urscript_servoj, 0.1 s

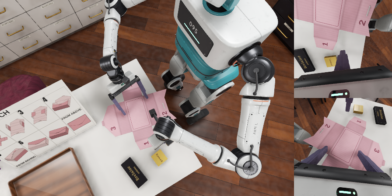R joints 62 26 -75 92 -93 64 -41, 439 43 859, -9 57 -82, 99 15 0, 128. L joints 52 52 -56 115 -112 106 -27, 402 267 876, -1 9 -100, -99 -16 -1, 0. Torso joints 375. Base. Camera 482 313 1793, -11 -27 -95, -88 48 -3
servoj([1.0740, 0.4569, -1.3100, 1.6034, -1.6186, 1.1249, -0.7229]) # right
rq_move(0) # right
servoj([0.9074, 0.9054, -0.9829, 2.0115, -1.9589, 1.8424, -0.4711]) # left
rq_move(255) # left
set_torso([0.375])
set_base([0.000, 0.000, 0.0000])

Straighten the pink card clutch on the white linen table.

servoj([1.0737, 0.4531, -1.3155, 1.5947, -1.6181, 1.1284, -0.7323]) # right
servoj([0.9058, 0.9057, -0.9812, 2.0091, -1.9578, 1.8402, -0.4743]) # left
set_base([0.000, 0.000, 0.0001])
